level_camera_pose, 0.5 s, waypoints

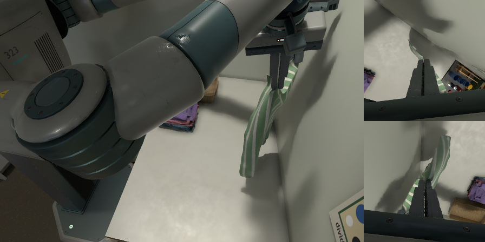R 229 312 408, 31 93 20, -93 25 27, 3. L 319 316 523, 11 95 -28, 51 -29 -81, 2. Base. Camera 772, -1 74 67, 100 1 0
R557578352531593520407525527003 L580579381511595472551471419002 B500500500

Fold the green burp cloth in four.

R553578352530593520407524526003 L574579381511596474555472421000
